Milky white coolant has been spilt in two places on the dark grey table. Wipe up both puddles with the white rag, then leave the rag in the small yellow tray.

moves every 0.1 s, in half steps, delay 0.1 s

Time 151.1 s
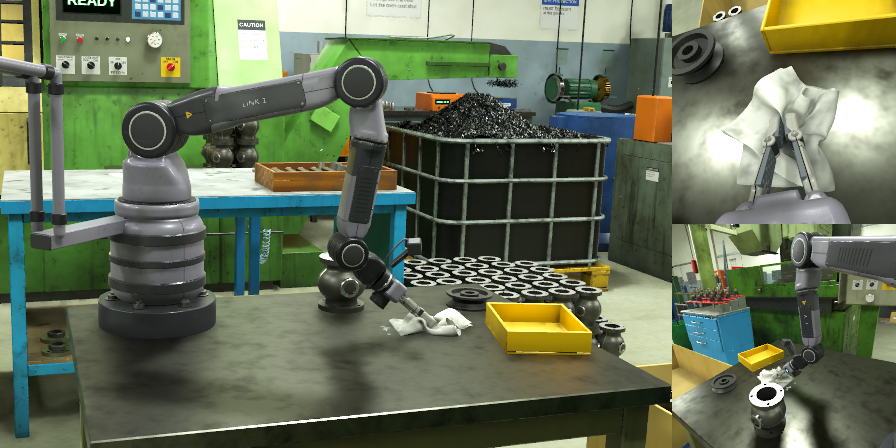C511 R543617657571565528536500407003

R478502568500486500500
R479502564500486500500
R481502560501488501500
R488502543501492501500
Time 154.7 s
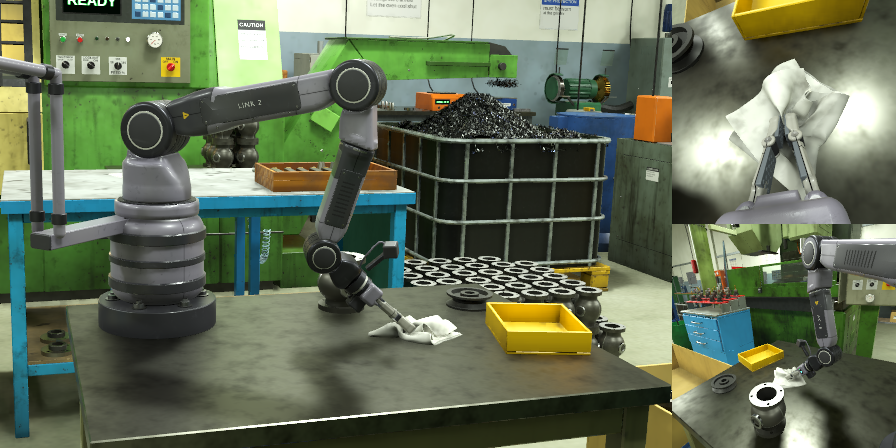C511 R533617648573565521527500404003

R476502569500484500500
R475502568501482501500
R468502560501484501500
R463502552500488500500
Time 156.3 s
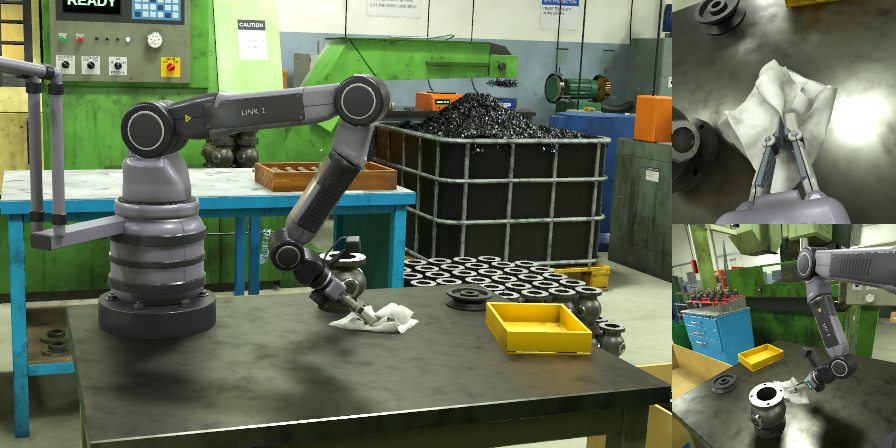C511 R517617651572564526534500406003

R505502434500516500500
R514502431499516501500
R517502432499516501500
R517502432499516501500
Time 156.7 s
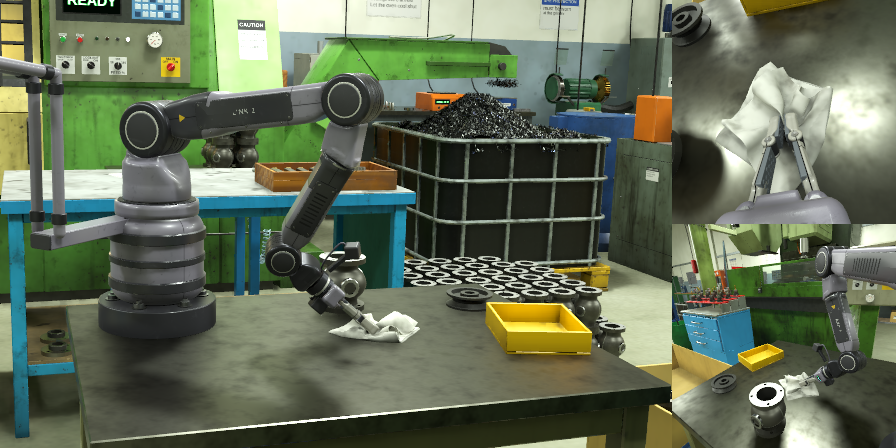C511 R519617638574564518524500403003

R520502432500516500500
R522502432500514500500
R525502435500512500500
R526502439499512501500
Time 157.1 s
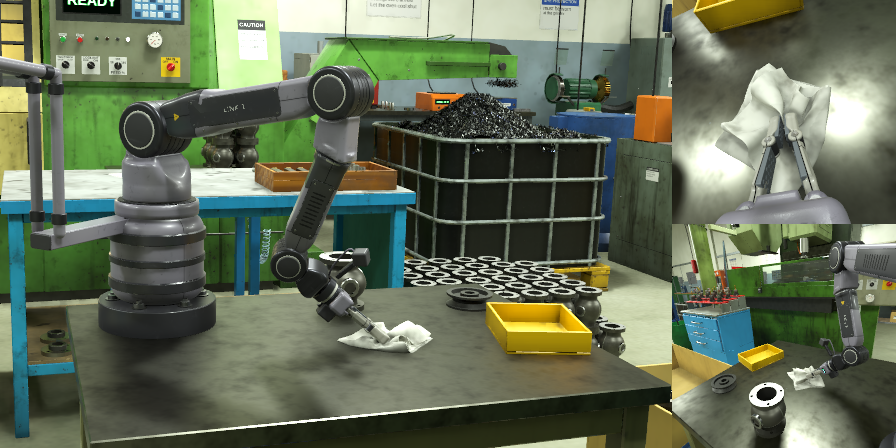C511 R523617625576564512515501401003

R525500443499512501500
R519500459
R510502478500504500500
hold
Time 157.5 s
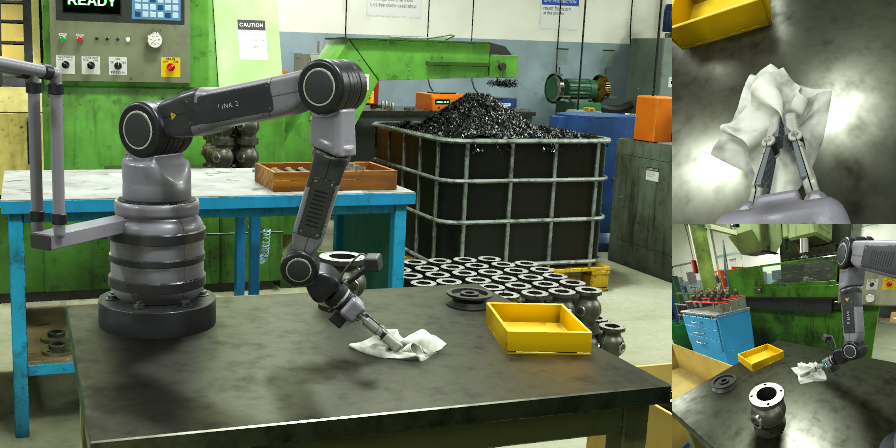C511 R527617617576564508510501400003

hold
R501500499
R514488504500494500500
R529474509500488500500
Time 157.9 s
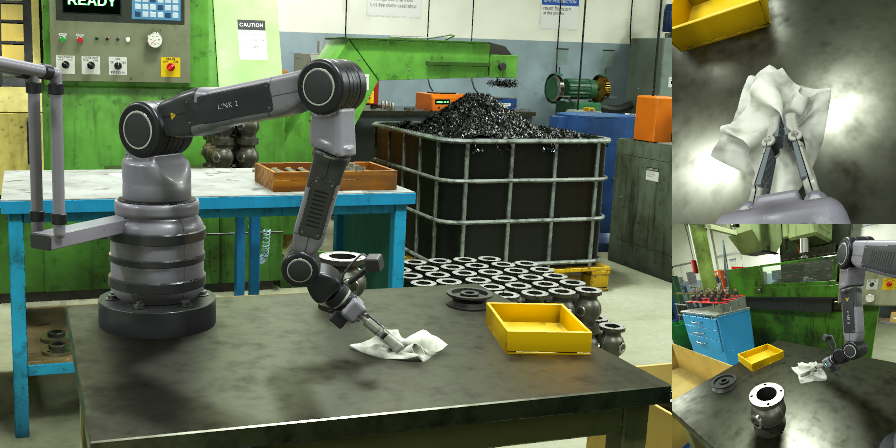C511 R527617617576565508510501400003

R546458515500482500500
R557448522500476500500
R568438525500470500500
R575432527500468500500
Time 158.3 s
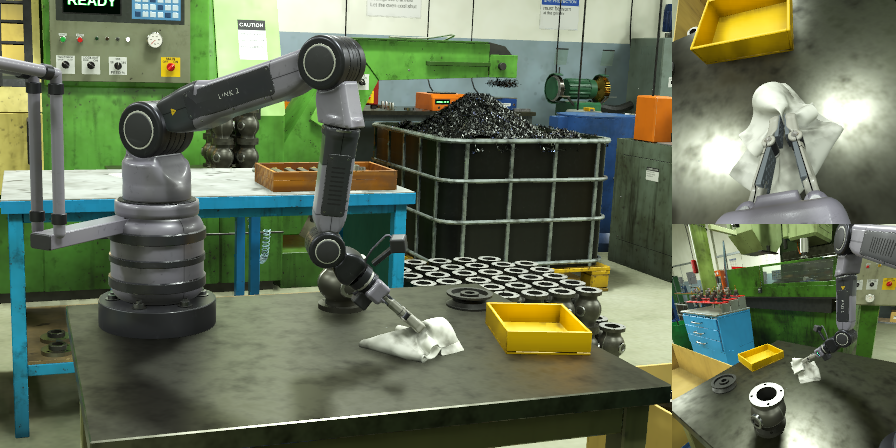C511 R540606622573564521527501404003

R579432529501466499500
R582438529500466497500
R587448532499466499500
R593458535500466500500
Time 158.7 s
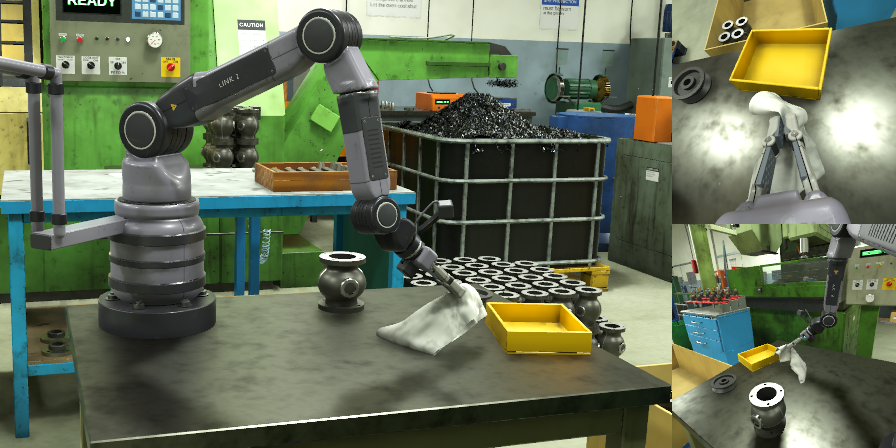C511 R554594627568564536547500412003

R596472535500466500500
R598486536501466499500
R598494536501468499500
R591502534501470499500
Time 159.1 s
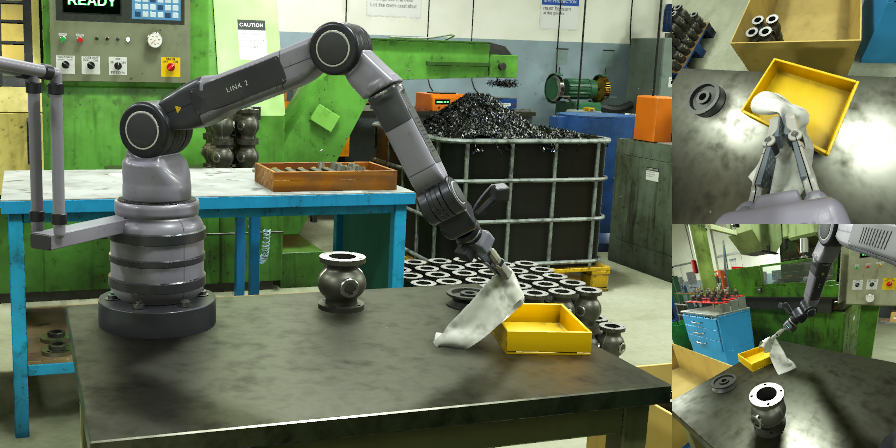C511 R575589635557564552567500426002

R572518527500476500500
R550534517499484499500
R529550509
R513562502501498499500
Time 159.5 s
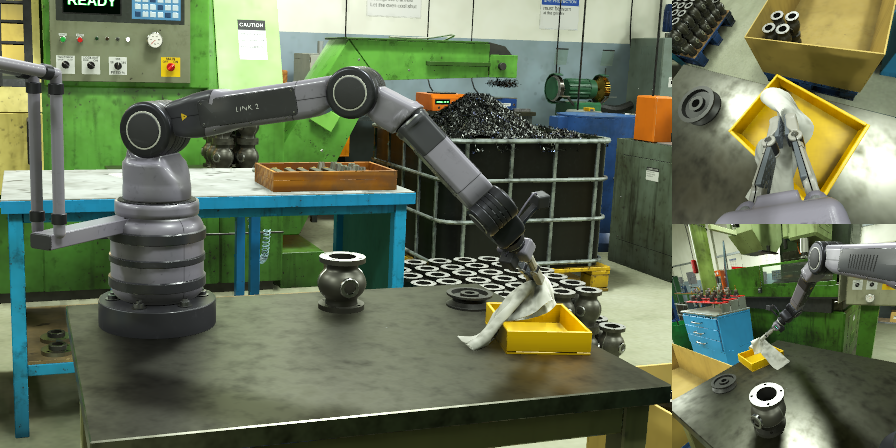C511 R588595641548564560578500437002

R503568500
R500564500
R500552500
R500540500
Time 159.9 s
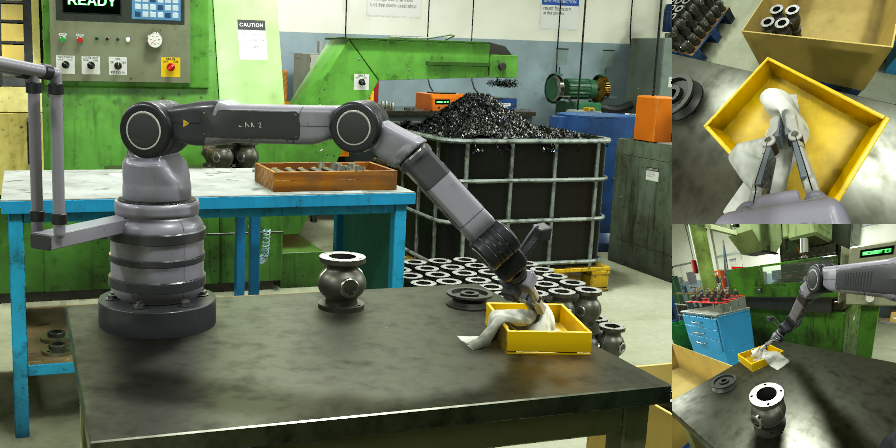C511 R589608641548563561578500437002

R500522500
hold
hold
hold
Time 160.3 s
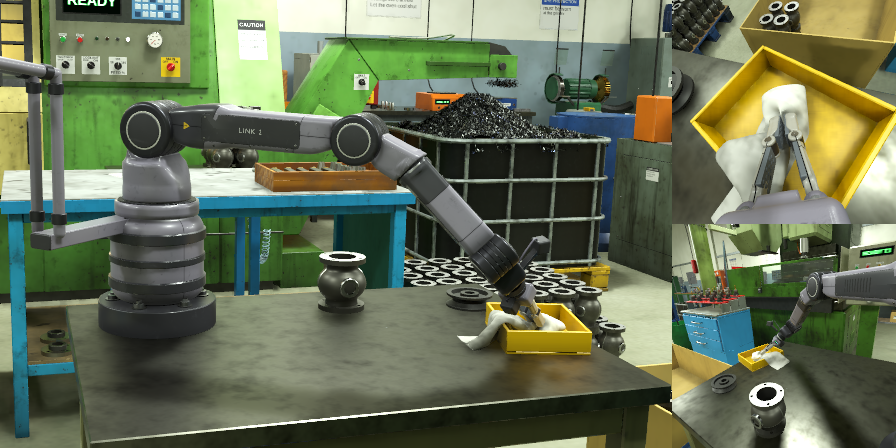C511 R589611641549563561578500437002

R500482500
R500462500
R501440499
R499430499
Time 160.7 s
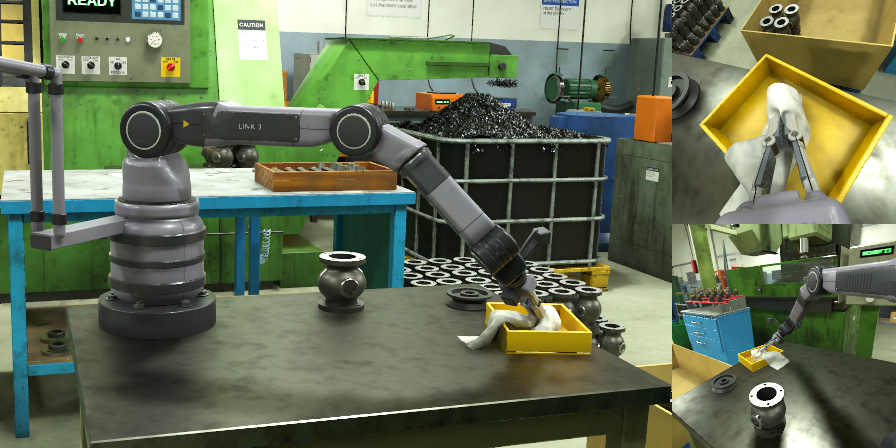C511 R589606641549563560578500437002

R499420499
R500416500500498500500
R500416500
R500416500
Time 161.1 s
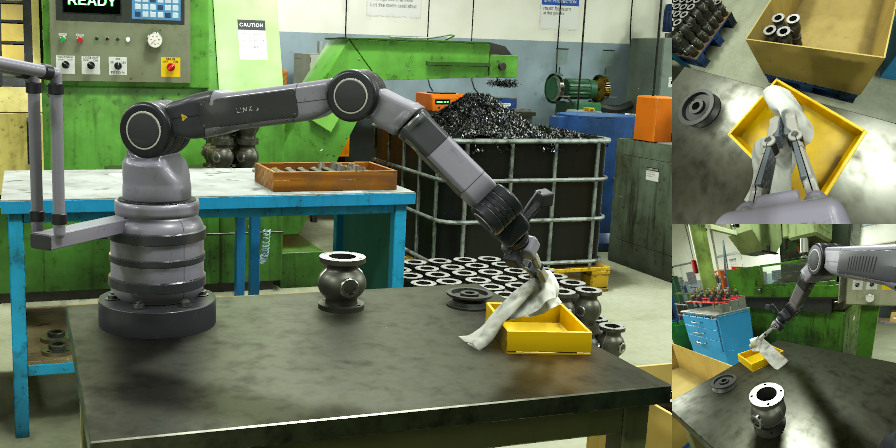C511 R589587641548563561578500438002

R500414500
R500416500
R500422500
R500430500
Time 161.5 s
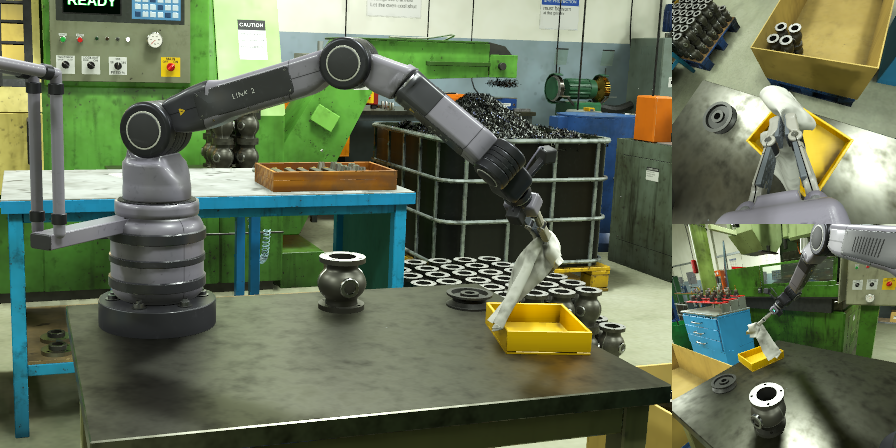C511 R589570641548563561578500438002

R500446500
R501460501
R500480500
R500492500
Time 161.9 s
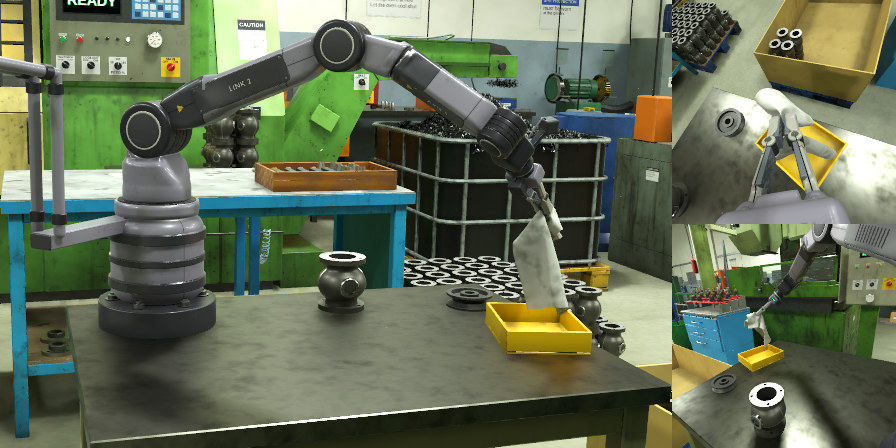C511 R589561641548563561578500438002

hold
hold
hold
hold
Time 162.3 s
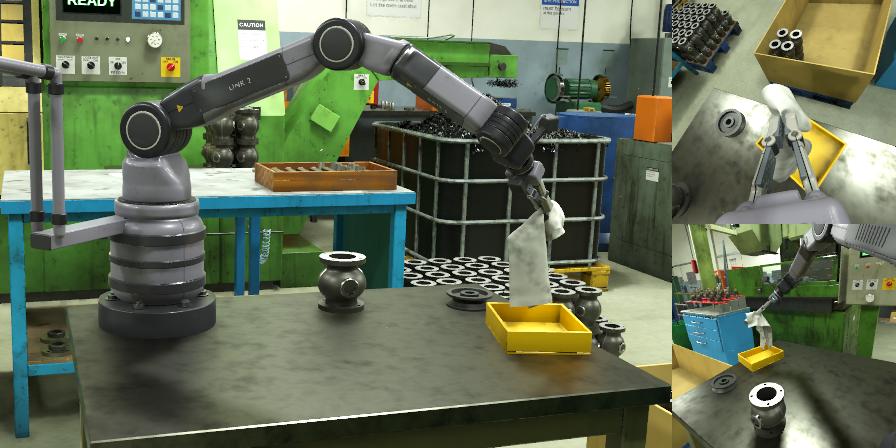C511 R589561641548563561578500438002

hold
hold
hold
hold
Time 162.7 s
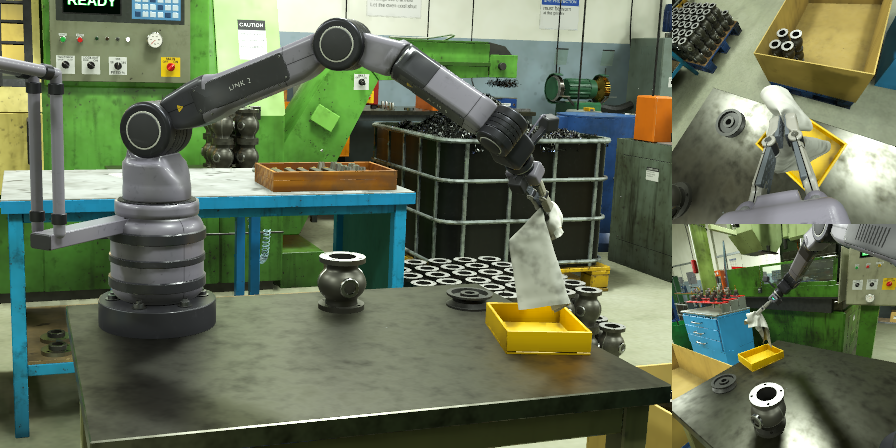C511 R589561641548563561578500438002

hold
hold
hold
hold
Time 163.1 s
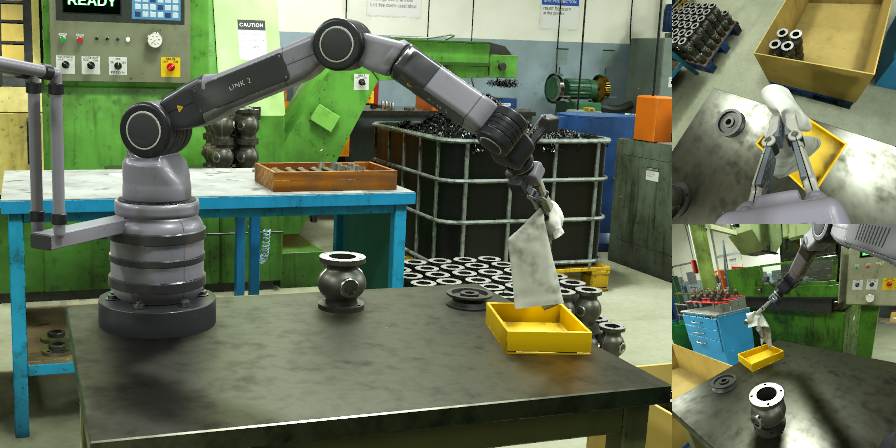C511 R589561641548563561578500438002

hold
hold
hold
hold
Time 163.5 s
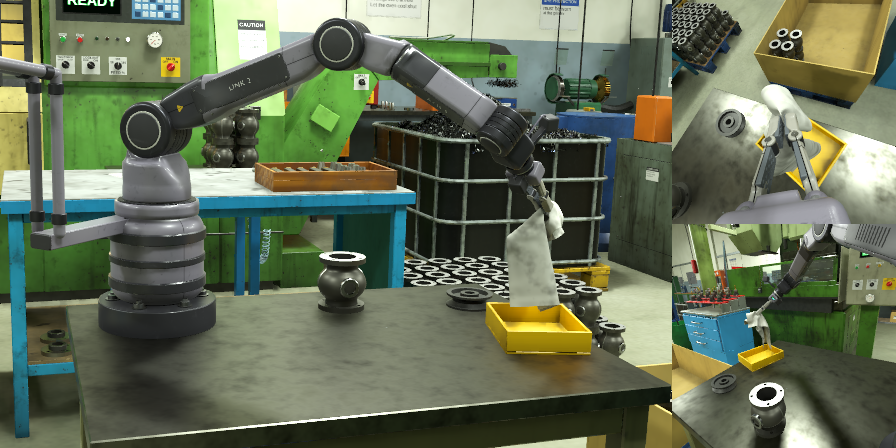C511 R589561641548563561578500438002

hold
hold
hold
hold
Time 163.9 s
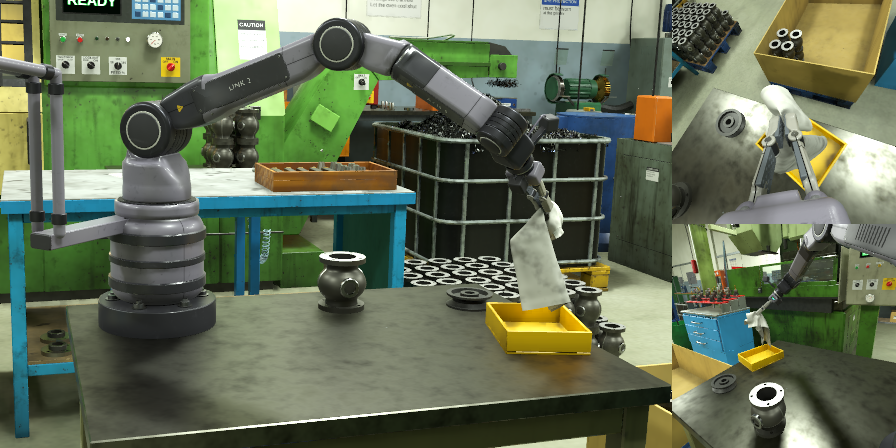C511 R589561641548563561578500438002

hold
hold
hold
hold
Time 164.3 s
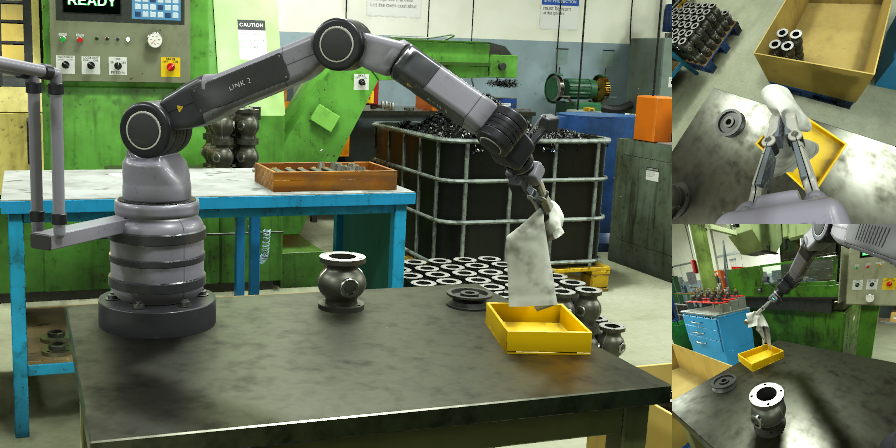C511 R589561641548563561578500438002

hold
hold
hold
hold
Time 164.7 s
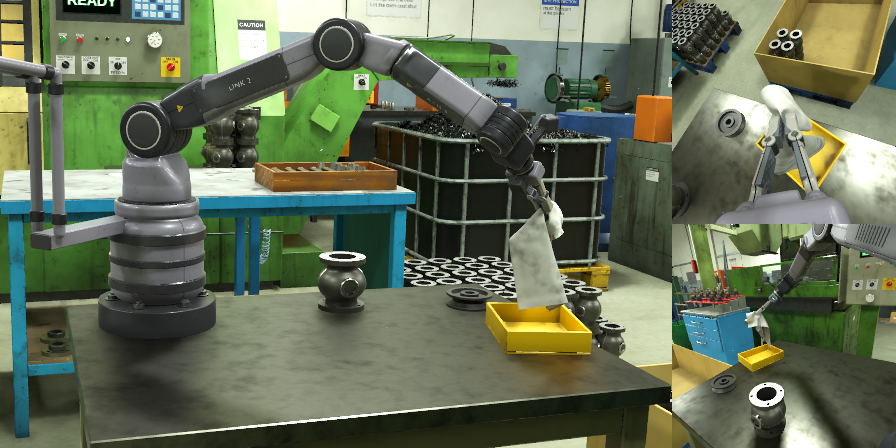C511 R589561641548563561578500438002

hold
hold
hold
hold
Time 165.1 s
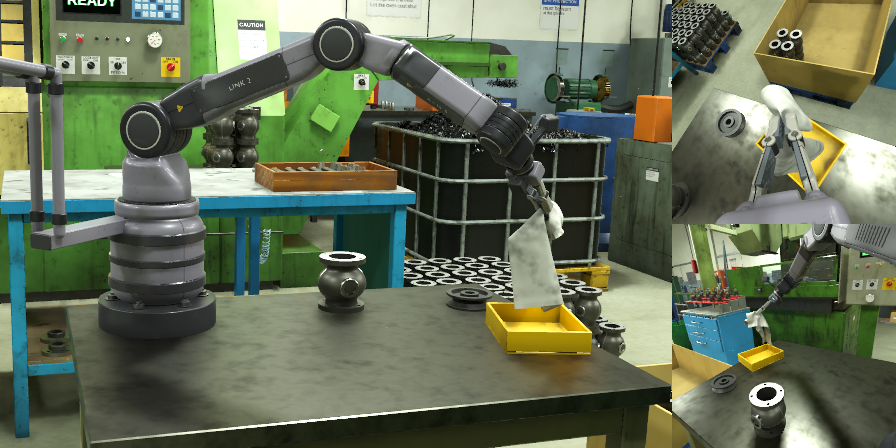C511 R589561641548563561578500438002

hold
hold
hold
hold
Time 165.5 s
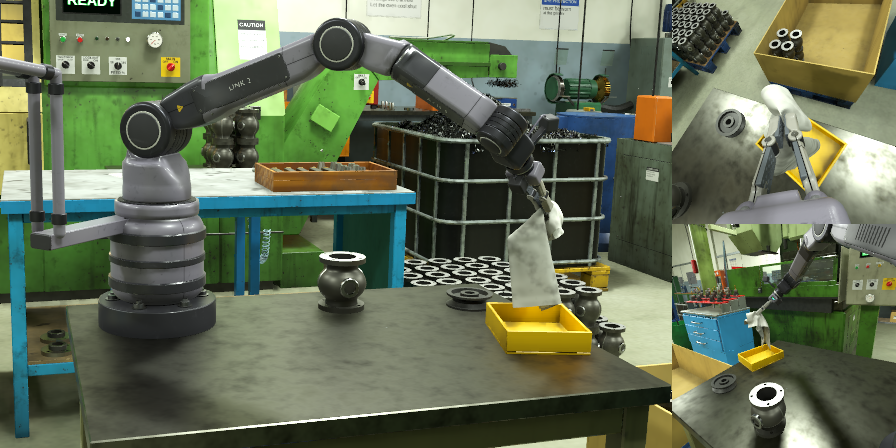C511 R589561641548563561578500438002

hold
hold
hold
hold
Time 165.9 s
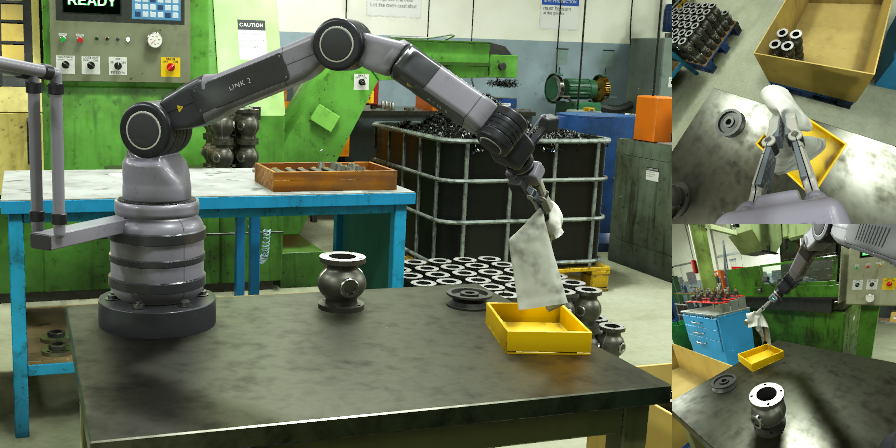C511 R589561641548563561578500438002

hold
hold
hold
hold
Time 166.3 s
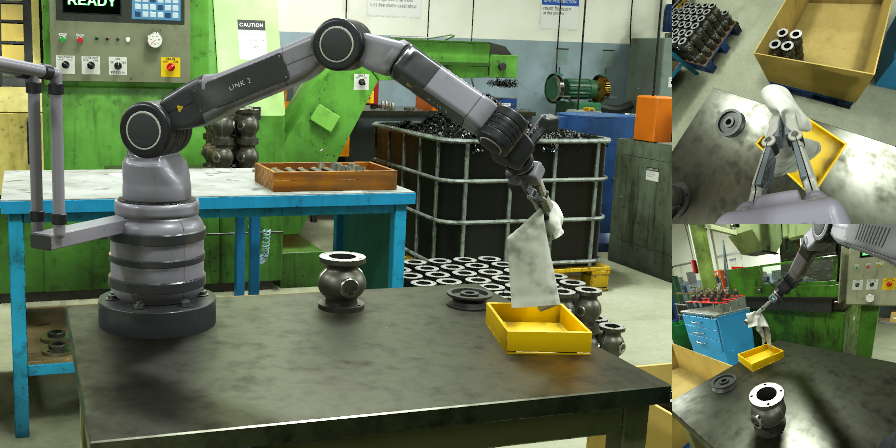C511 R589561641548563561578500438002

hold
hold
hold
hold
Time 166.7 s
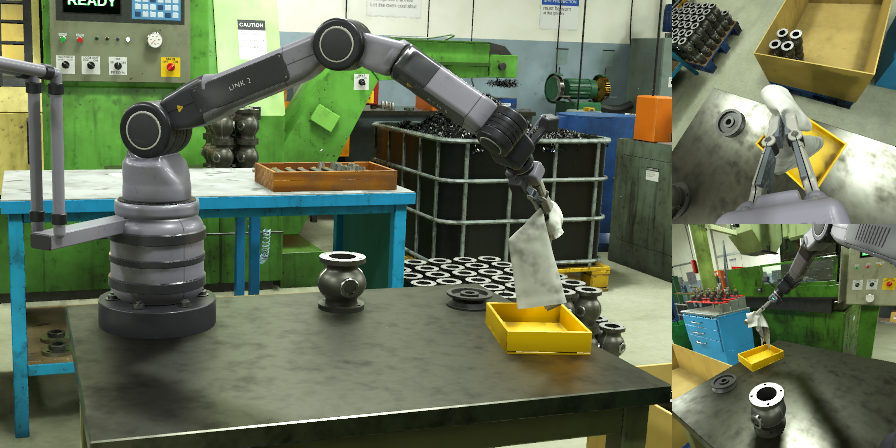C511 R589561641548563561578500438002

hold
hold
hold
hold
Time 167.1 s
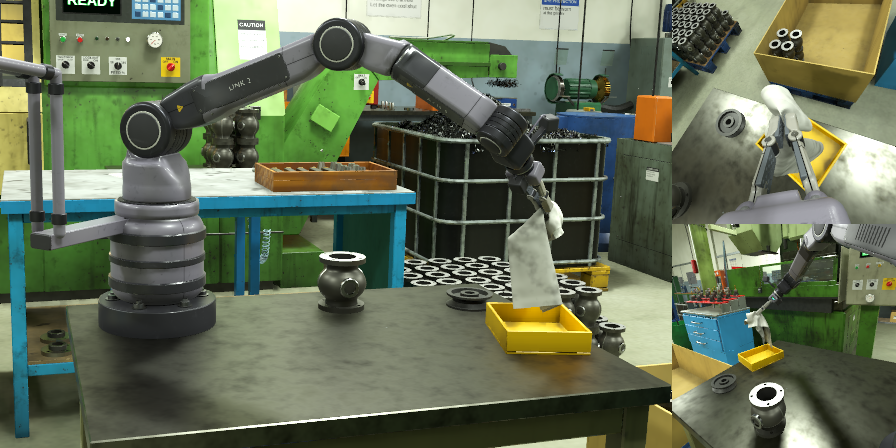C511 R589561641548563561578500438002

hold
hold
hold
hold
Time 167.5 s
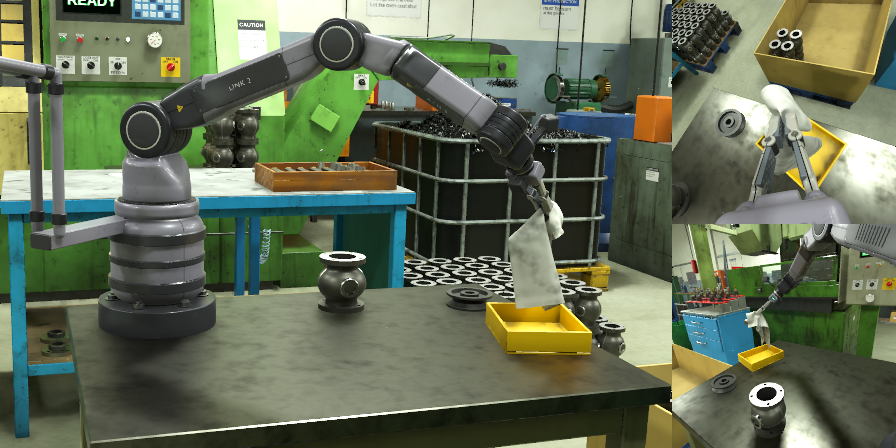C511 R589561641548563561578500438002

hold
hold
hold
hold
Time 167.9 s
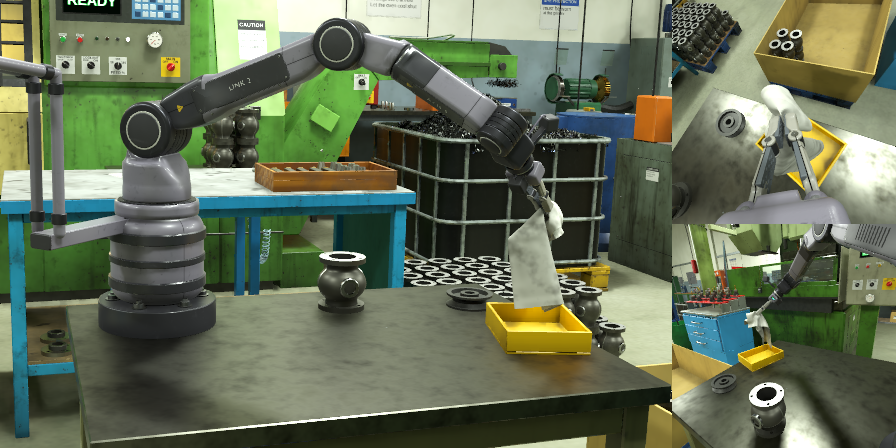C511 R589561641548563561578500438002

hold
hold
hold
hold
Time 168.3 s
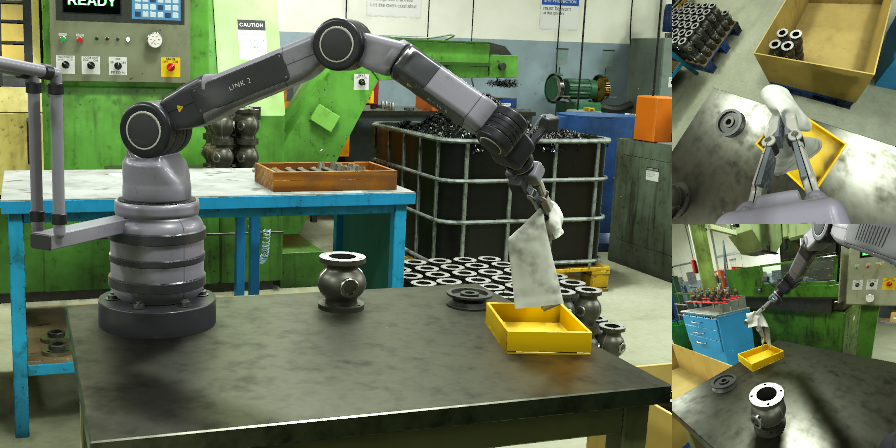C511 R589561641548563561578500438002

hold
hold
hold
hold
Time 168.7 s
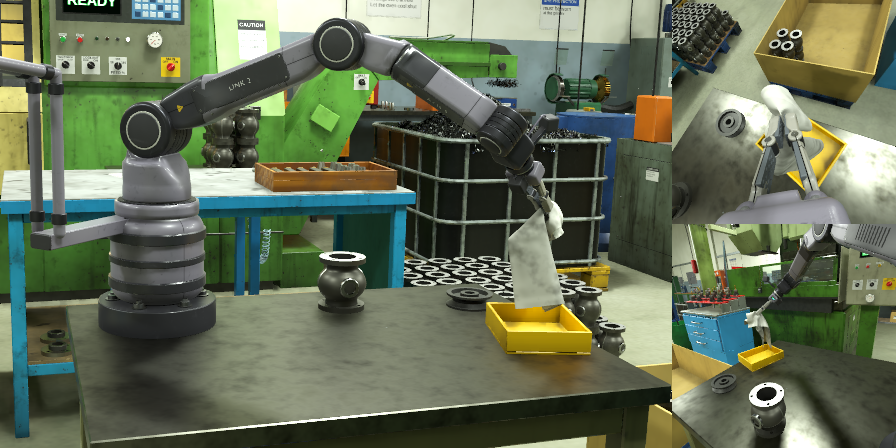C511 R589561641548563561578500438002

hold
hold
hold
hold
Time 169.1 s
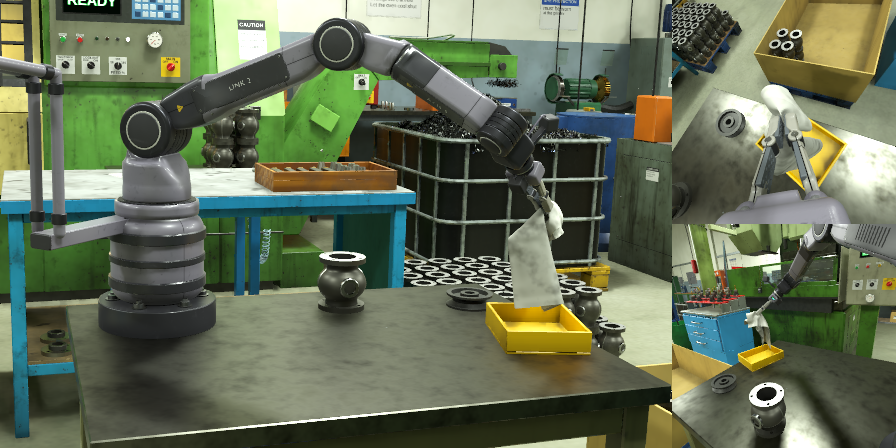C511 R589561641548563561578500438002

hold
hold
hold
hold
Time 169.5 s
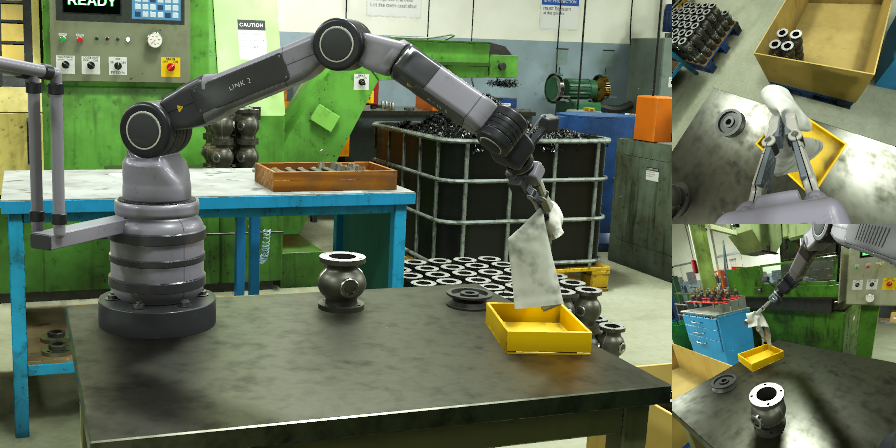C511 R589561641548563561578500438002

hold
hold
hold
hold
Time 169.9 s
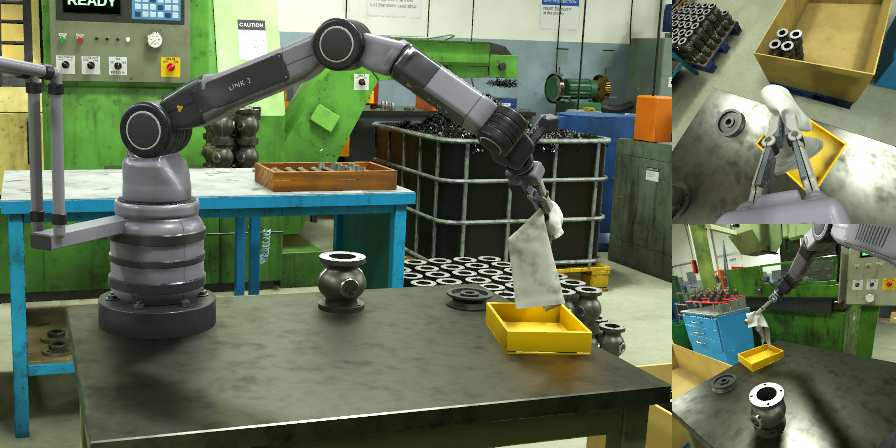C511 R589561641548563561578500438002

hold
hold
hold
hold
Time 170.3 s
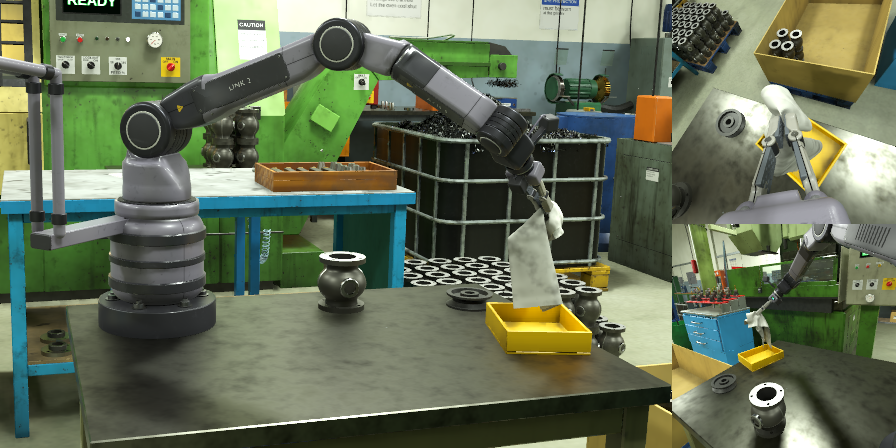C511 R589561641548563561578500438002

hold
hold
hold
hold
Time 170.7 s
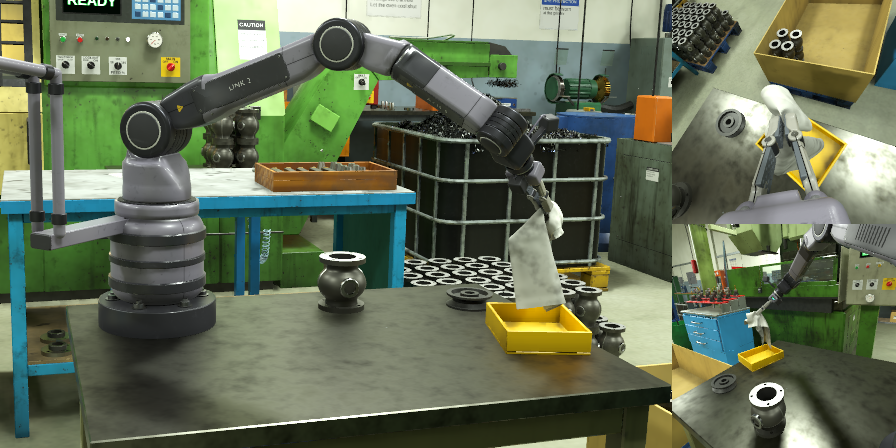C511 R589561641548563561578500438002

hold
hold
hold
hold
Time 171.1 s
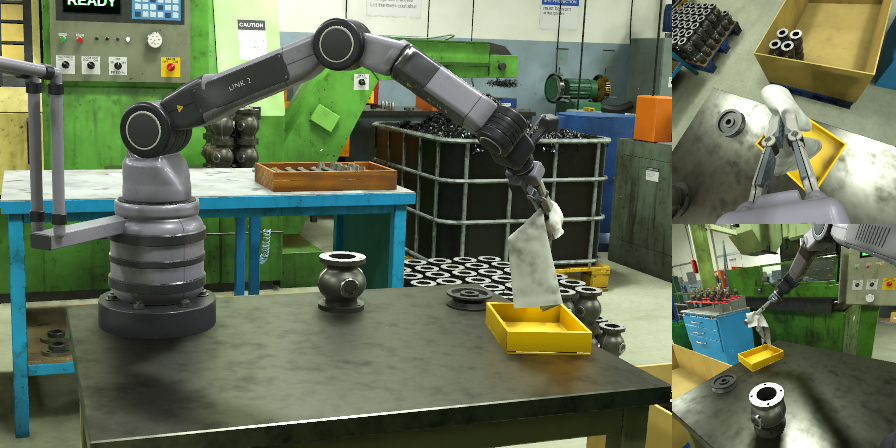C511 R589561641548563561578500438002

hold
hold
hold
hold
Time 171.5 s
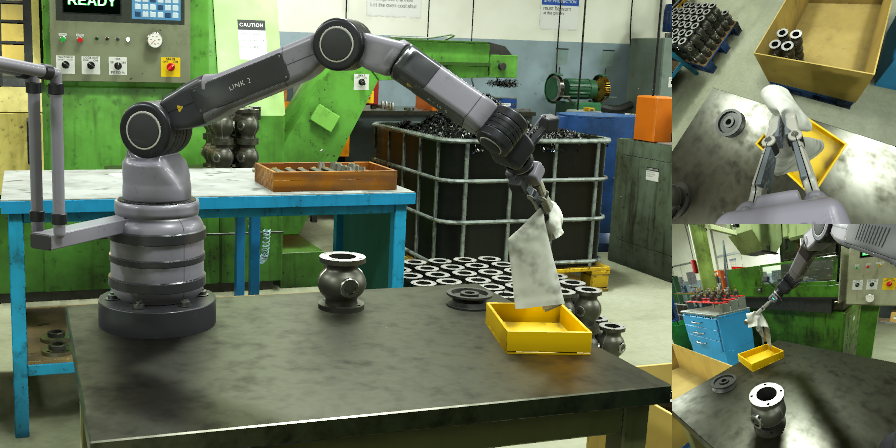C511 R589561641548563561578500438002

hold
hold
hold
hold
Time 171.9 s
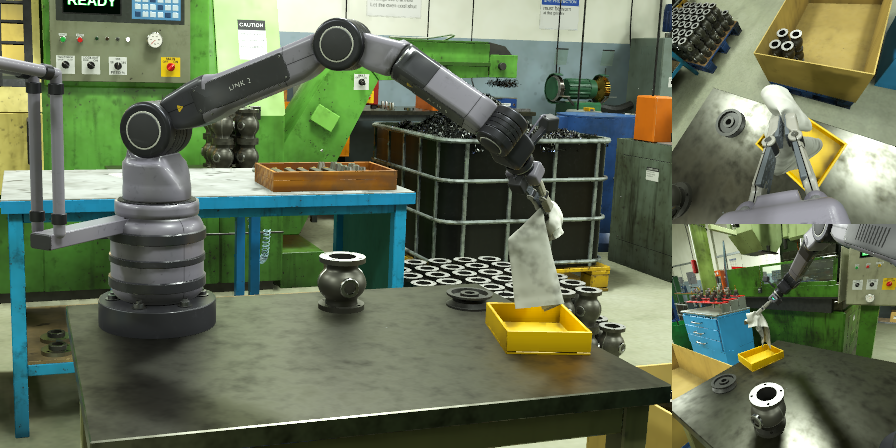C511 R589561641548563561578500438002

hold
hold
R501518492
R500538484
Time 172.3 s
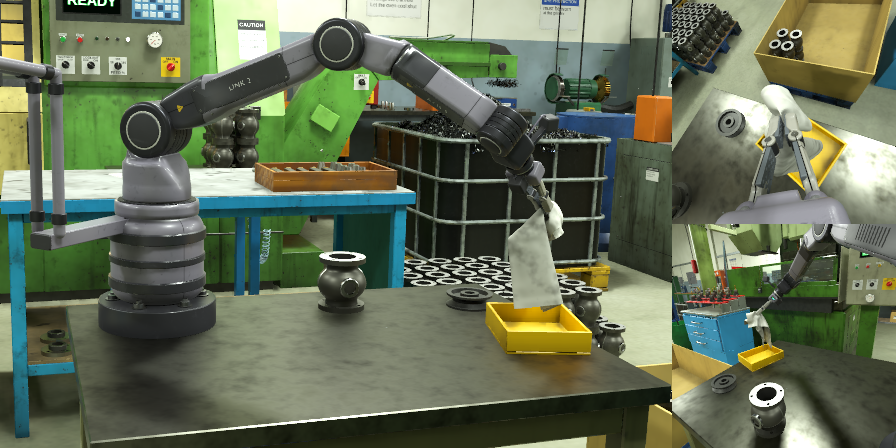C511 R589561641548563561578500438002

R500552482
R501556483
R500560494
R498562507
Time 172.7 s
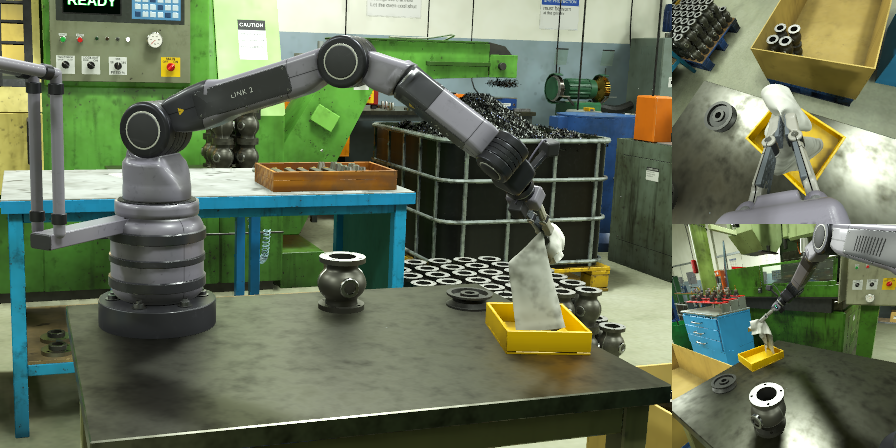C511 R589574637548563561578500438002

R499560523
R499558533
R499556538
R498556537
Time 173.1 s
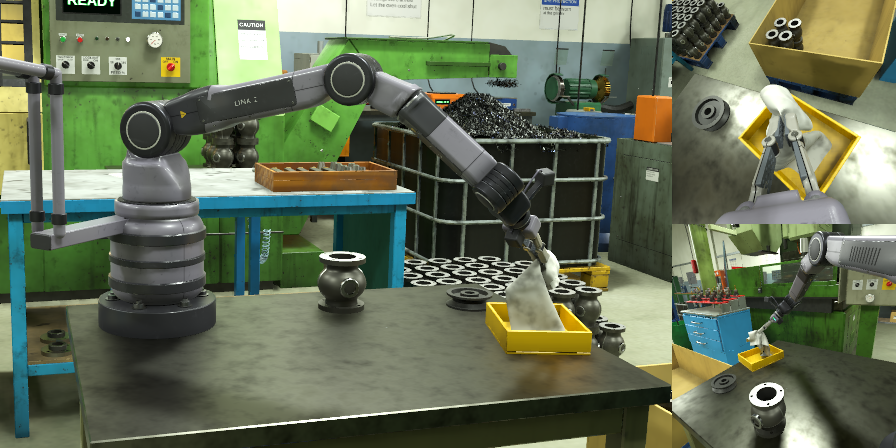C511 R589586643548563561578500438002

R499556533
R500558524
R499556508
R499554493
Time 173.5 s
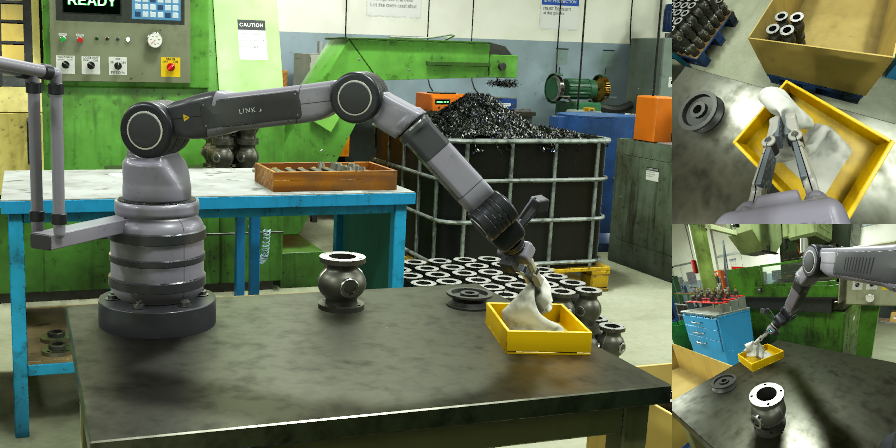C511 R588598648548563561578500438002

R498554480
R497550476
R499544477
R498536480
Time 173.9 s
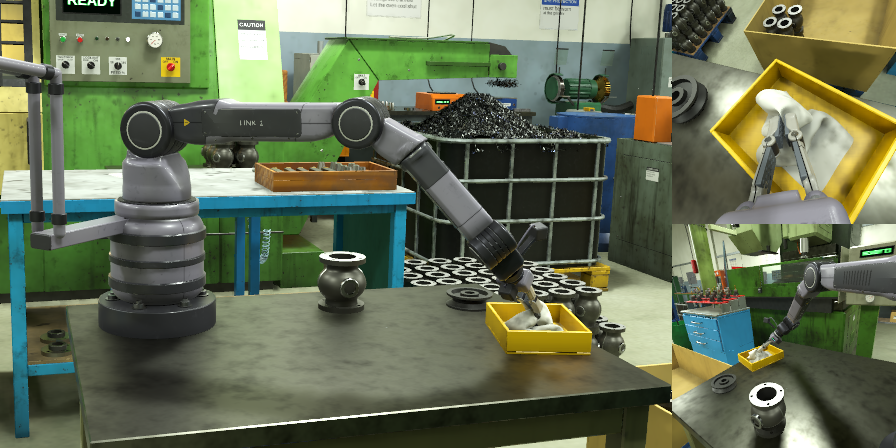C511 R588607644548563561578500438002

R501520489
R500506494
hold
hold
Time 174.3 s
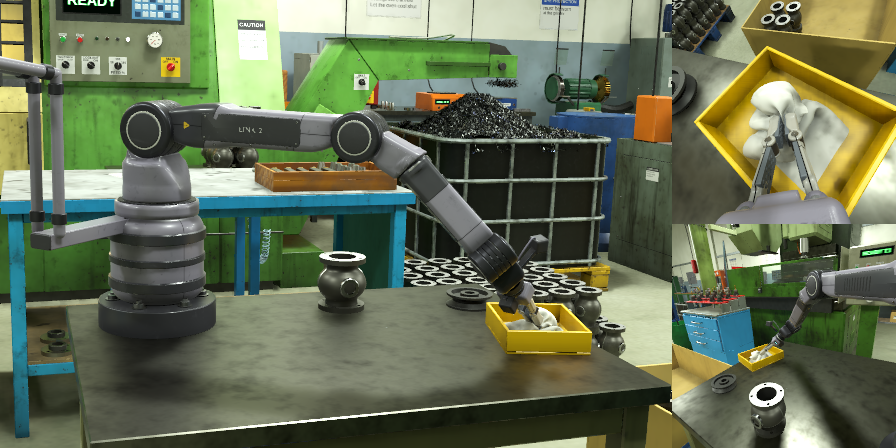C511 R588611642548563561578500438002

hold
R500500500500500500534
hold
hold
